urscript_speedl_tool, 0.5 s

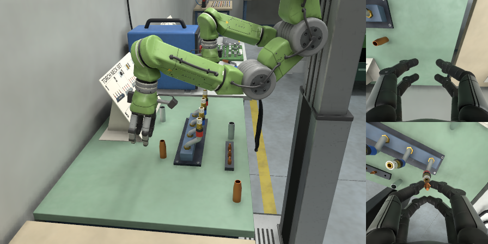R 97 453 1254, 0 100 0, -30 0 95, 7, tips 19 -11 147, 18 12 147, -18 6 146, -18 -6 145. L -134 453 808, -16 99 3, -14 0 -99, 34, tips 18 25 147, 18 -25 146, -18 -25 146, -18 25 146. Base. Camera 652, -1 45 89, 100 3 0

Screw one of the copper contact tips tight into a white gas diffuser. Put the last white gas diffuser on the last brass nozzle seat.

speedl(in_tool([0.000, -0.003, 0.005, 0.00, 0.00, 0.00]), a=5) # right
rq_move(255) # right
set_thumb([0.000, 0.000, 0.000]) # right
set_index([0.000, 0.000, 0.000]) # right
set_middle([0.000, 0.000, 0.000]) # right
set_ring([0.000, 0.000, 0.000]) # right
speedl(in_tool([0.000, 0.000, 0.000, 0.00, 0.00, 0.00]), a=5) # left
rq_move(186) # left
set_thumb([0.000, 0.000, 0.000]) # left
set_index([0.000, 0.000, 0.000]) # left
set_middle([0.000, 0.000, 0.000]) # left
set_ring([0.000, 0.000, 0.000]) # left
set_base([0.000, 0.000, 0.000])
